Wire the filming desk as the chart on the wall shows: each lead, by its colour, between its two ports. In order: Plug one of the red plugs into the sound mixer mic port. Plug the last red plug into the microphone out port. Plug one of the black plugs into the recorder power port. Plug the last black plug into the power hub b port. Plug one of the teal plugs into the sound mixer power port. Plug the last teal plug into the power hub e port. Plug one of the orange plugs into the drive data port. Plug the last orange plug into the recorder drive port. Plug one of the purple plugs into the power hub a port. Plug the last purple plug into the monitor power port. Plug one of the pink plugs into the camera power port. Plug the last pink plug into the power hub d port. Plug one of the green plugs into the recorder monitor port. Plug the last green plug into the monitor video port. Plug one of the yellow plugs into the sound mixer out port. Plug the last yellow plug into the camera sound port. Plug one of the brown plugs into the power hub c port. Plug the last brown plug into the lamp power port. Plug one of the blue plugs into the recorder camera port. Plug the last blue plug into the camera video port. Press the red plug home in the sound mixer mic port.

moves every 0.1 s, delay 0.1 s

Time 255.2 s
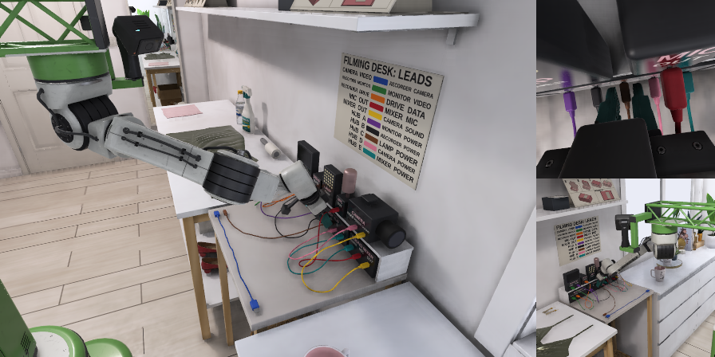C528 R547660469547586518536500407020e481573390

R480475497499499501500
R475472496499496501500
R472472496499494502500
R471478499499492502500
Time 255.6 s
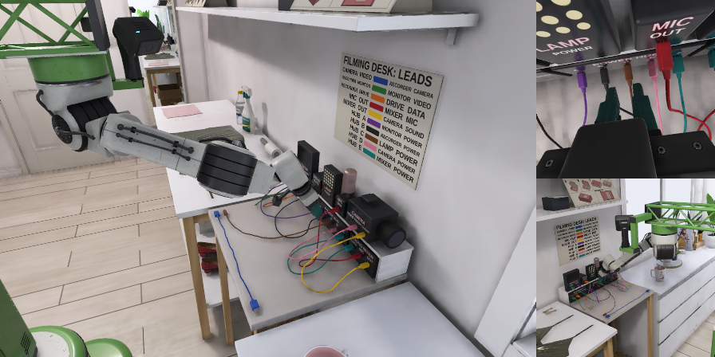C528 R538650467546587519539500408020e479564383

R473484503499490501500e496482490
R474489505500488501500
R474490508500487502500
R475490510499485502500
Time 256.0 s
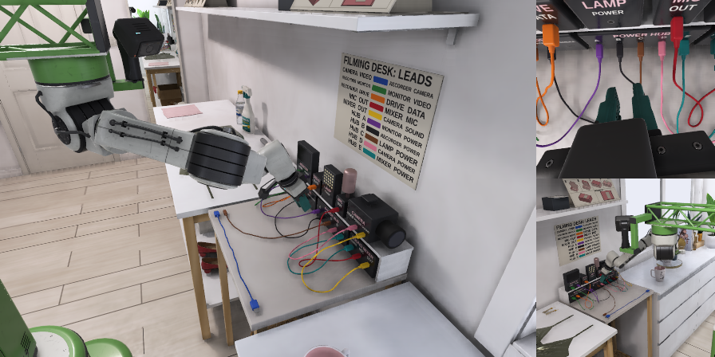C528 R526643469541588525553500415020e478557379

R475491510499484501500e500480500
R474494510500484501500
R475495510500484501500
R474499510499484501500
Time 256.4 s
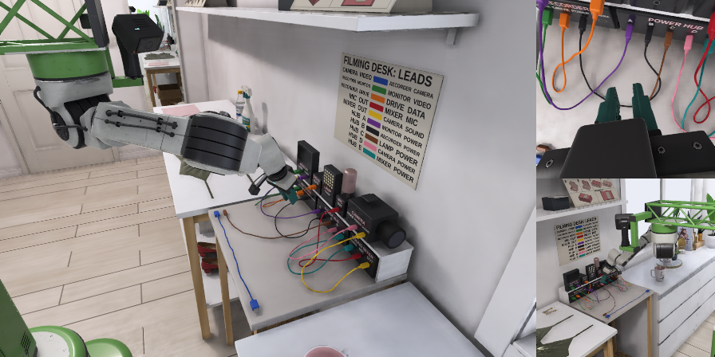C528 R516640474532589533571500429020e477550379

R475497510499484500500
R476499508500484500500
R476500507500485501500
R476501507499486501500e502487507
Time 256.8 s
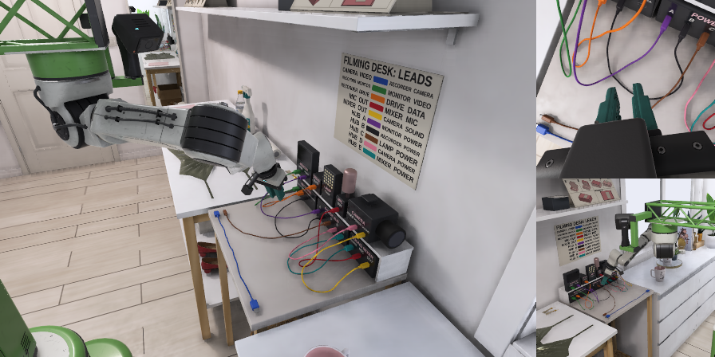C528 R506639477525589538584500446020e478548380

R475501509499485501500
R475503509499485501500
R476504508499485500500
R476506508499485500500
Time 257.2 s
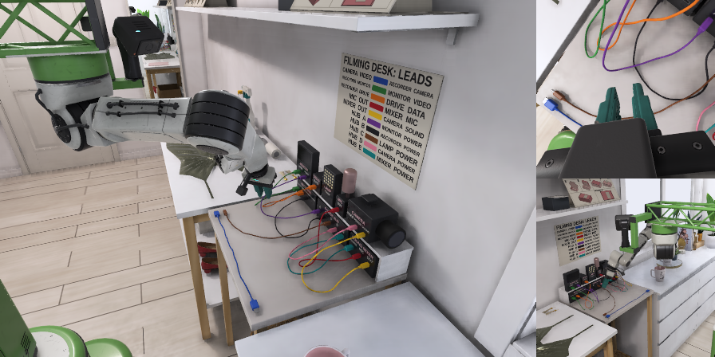C528 R495640481514590541595500468020e479543384

R475507508499485500500
R475508508499486500500
R475508508500486501500
R475509508500486501500
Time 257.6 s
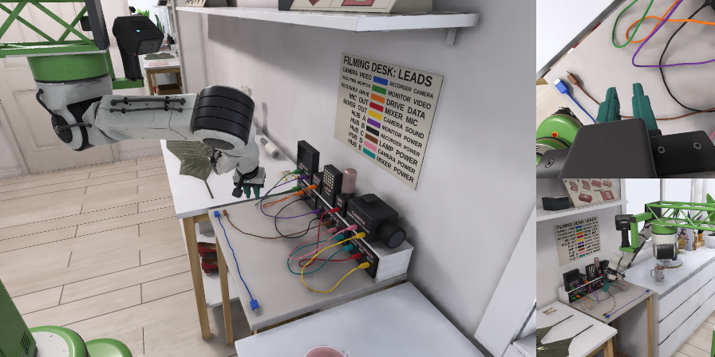C528 R484643485505590542599500489020e482543389

R475509509499486500500
R474509509499486500500e507500519
R475511509500486500500
R475517509500486500500
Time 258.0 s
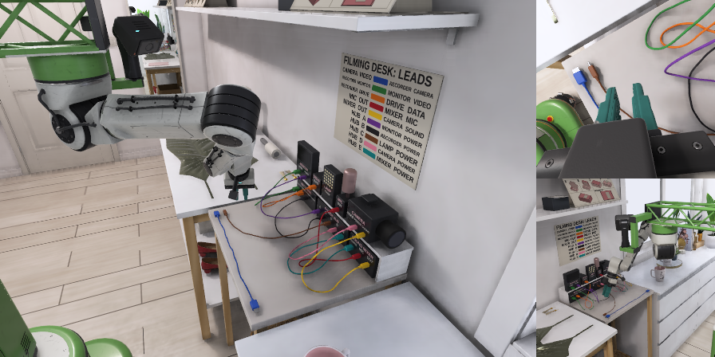C528 R473648489496591542599500510020e485545396

R475524509500487500500
R477528508500488500500
R480527508500490500500
R486521506500493500500
